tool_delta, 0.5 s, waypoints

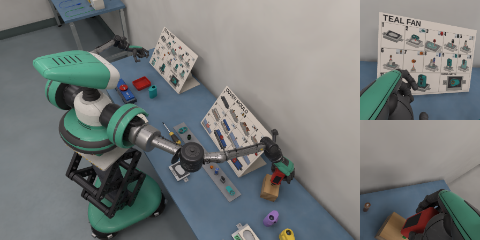R 482 1059 550, -1 100 0, 93 1 -36, 36, tips 16 20 124, 21 71 125, 4 71 125, -13 70 122, -28 89 109. L -243 1096 1438, 47 68 -56, -76 0 -65, 30, tips 16 -16 107, 16 -78 108, 6 -43 74, -10 -40 66, -22 -39 59. Base. Camera 1237, 1 77 63, 100 -1 0

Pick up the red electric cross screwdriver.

R500501474500500500485t500525494i500486497m500494499r500496499l500500500 L500500500500500500501t500500500i500500500m500500500r500500499l500500500 B500500500
